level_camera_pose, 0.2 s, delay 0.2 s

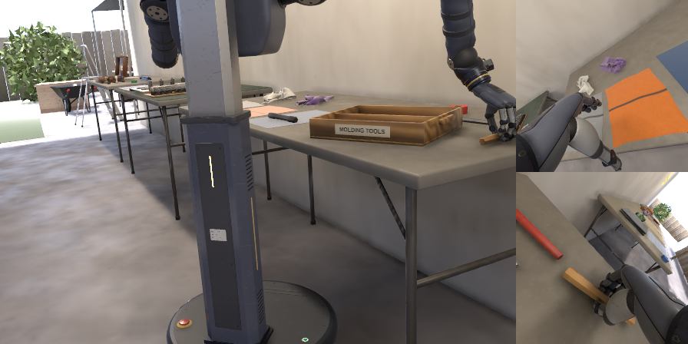R 600 271 1243, 0 100 0, 62 0 -78, 14, tips 16 34 123, 20 64 125, 4 63 124, -13 63 122, -27 62 109. L -187 64 2141, 0 100 0, -77 0 -64, 96, tips 15 12 123, 21 -106 124, 4 -106 125, -13 -107 122, -28 -104 102. Base. Camera 1086, -2 25 97, 100 8 0
R650568561500600500562500422014t500500500i500500500m500500500r500500500l500500500 L453516785500600500423500436096t500500500i500500500m500500500r500500500l500500500 B500500500

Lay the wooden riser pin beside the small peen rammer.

R650563561499600500562500422000t498513496i501490498m500497499r500498499
